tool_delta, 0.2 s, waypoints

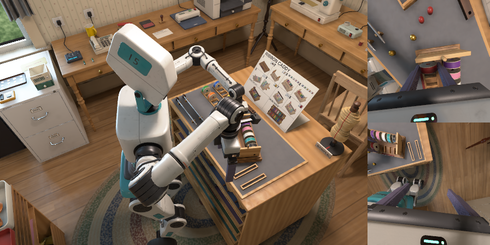R 98 796 515, 0 100 0, 11 0 -99, 128. L 203 1133 961, 0 100 1, 100 0 7, 55. Base. Camera 1212, -4 75 66, 100 6 0

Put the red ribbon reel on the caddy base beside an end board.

R500499500 L501500509500501500512 B500500500
